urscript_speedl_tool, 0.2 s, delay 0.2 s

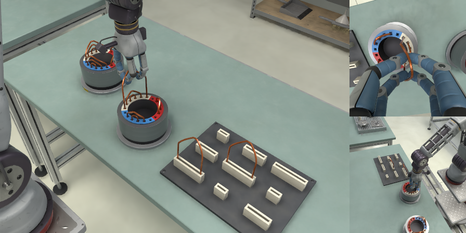R -116 603 767, 0 100 0, -62 0 78, 0, tips 19 -7 146, 18 7 146, -18 7 146, -18 -6 146. Base. Camera 1636, 1 71 71, 100 -1 0

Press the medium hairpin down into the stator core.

speedl(in_tool([0.001, 0.001, 0.019, 0.00, 0.00, 0.00]), a=5)
rq_move(255)
set_thumb([0.000, 0.000, 0.000])
set_index([0.000, 0.000, 0.000])
set_middle([0.000, 0.000, 0.000])
set_ring([0.000, 0.000, 0.000])
set_base([0.000, 0.000, 0.00])
